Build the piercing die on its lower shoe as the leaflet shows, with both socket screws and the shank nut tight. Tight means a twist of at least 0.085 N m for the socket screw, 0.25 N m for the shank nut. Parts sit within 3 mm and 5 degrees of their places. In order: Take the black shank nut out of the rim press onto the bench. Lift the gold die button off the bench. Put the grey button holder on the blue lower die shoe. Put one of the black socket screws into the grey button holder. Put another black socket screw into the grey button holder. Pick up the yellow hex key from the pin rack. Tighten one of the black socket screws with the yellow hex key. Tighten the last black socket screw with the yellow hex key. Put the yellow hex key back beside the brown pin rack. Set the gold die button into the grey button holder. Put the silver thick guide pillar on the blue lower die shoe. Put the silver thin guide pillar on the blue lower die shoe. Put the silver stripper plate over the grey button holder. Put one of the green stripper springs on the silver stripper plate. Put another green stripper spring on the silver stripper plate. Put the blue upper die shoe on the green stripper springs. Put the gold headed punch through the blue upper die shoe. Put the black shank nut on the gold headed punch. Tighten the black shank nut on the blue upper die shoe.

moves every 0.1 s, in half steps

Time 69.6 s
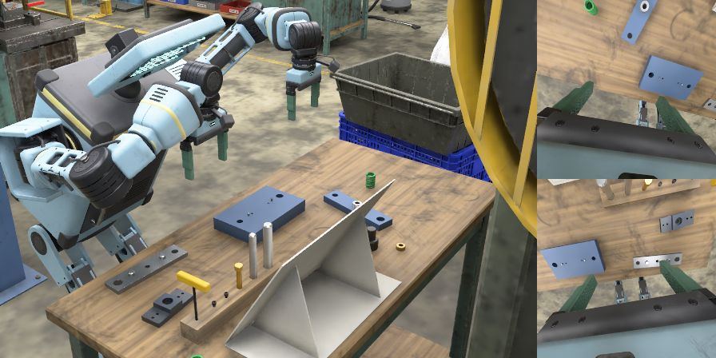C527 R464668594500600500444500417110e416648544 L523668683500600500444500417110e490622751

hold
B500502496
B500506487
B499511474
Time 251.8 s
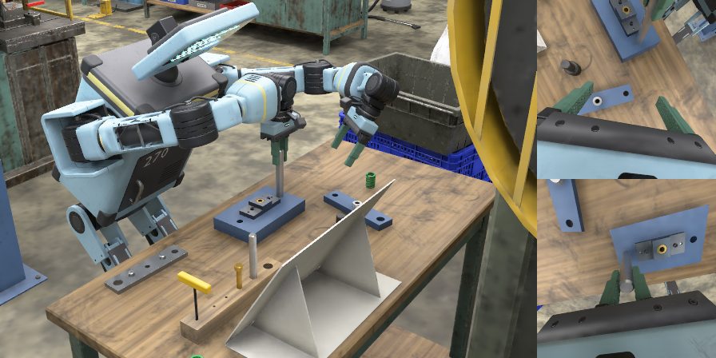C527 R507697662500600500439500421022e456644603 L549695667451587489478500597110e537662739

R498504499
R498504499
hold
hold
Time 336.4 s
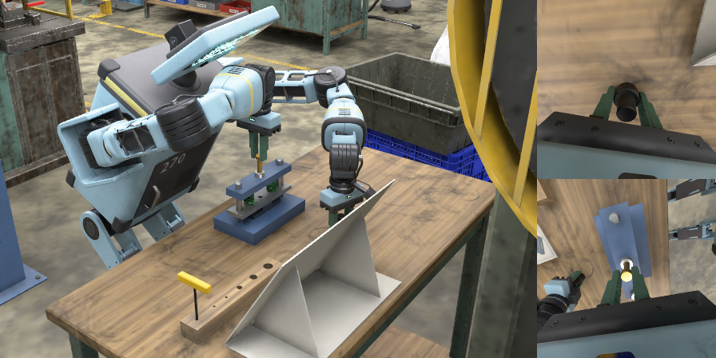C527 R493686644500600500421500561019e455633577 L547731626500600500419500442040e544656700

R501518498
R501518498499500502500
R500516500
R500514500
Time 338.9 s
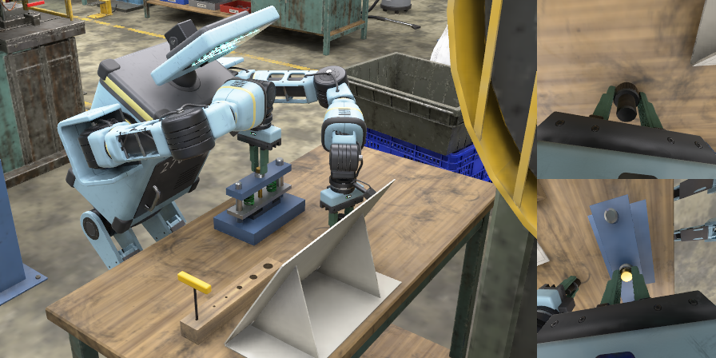C527 R493695644500600500421500561019e456638576 L547731626500600500419500442040e544656700

R501502498
R499504497
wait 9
R498504499500500500515
R498504499500500500511
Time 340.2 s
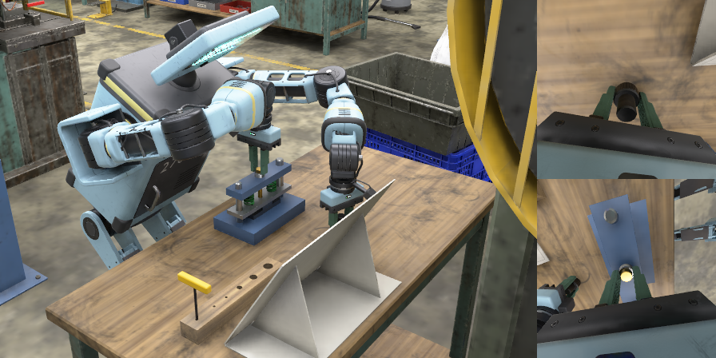C527 R492695644500600500421500561030e456638576 L547731626500600500419500442040e544656700

R501502498
hold
R500500500500500500514
R499498502
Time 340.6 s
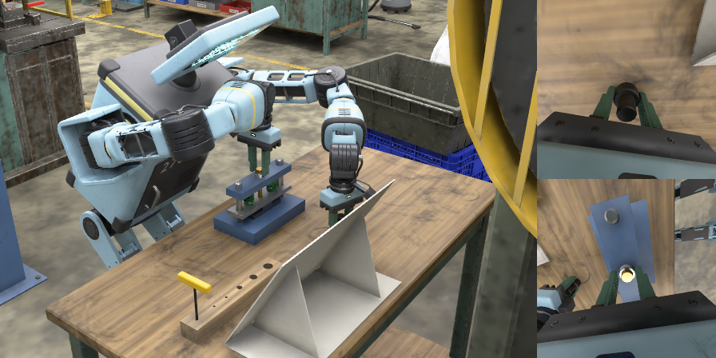C527 R493695643500600500421500561037e456638576 L547731626500600500419500442040e544656700

hold
hold
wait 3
R500482500 L500498500
R499462497500500500505 L500496500
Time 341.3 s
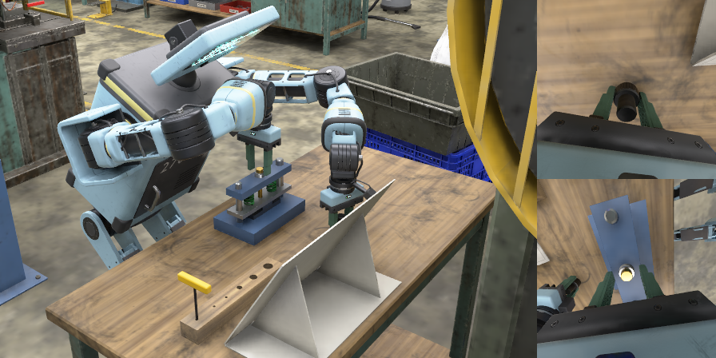C527 R493694644500600500421500561044e456637576 L547731626500600500419500442040e544656700

R495448481 L500490500
R488444461499500502503e464472477 L500484500
R480462438 L498478499
R474482420 L498470499
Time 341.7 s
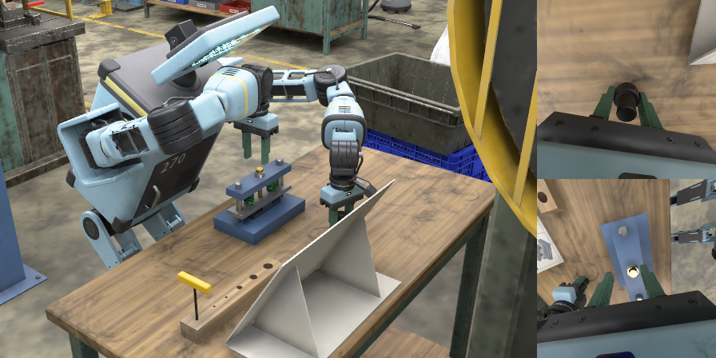C527 R491684638500600500421500561047e449633571 L547729626500600500419500442040e544655701

R472492415 L500454500e498472506
R472494415 L499444502
R471492417 L497438503
R469492418500500500505 L494442504
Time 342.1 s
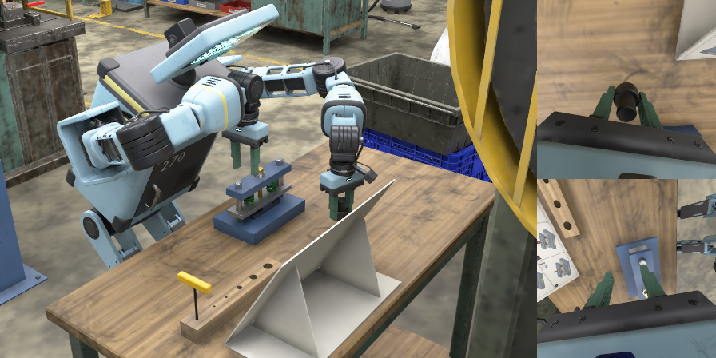C527 R484682617500600500421500561047e435636558 L546717626500600500419500442040e544649702

R471490417 L492440503500494500500
R472494415 L486444507500488500500e493464508
R472494415e430516469 L481446510500480500500
R470494414 L478448512500474500500
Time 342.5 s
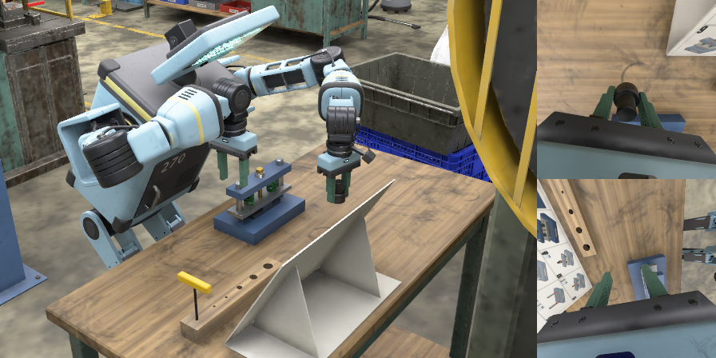C527 R478680600500600501421500561052e419640550 L544706627500600500423500436040e543642705

R472496415 L475450514500470500500
R475500414 L474454515500470500500
R475502414498500499503 L472456517500470500500
R474504416 L468458515501470503500
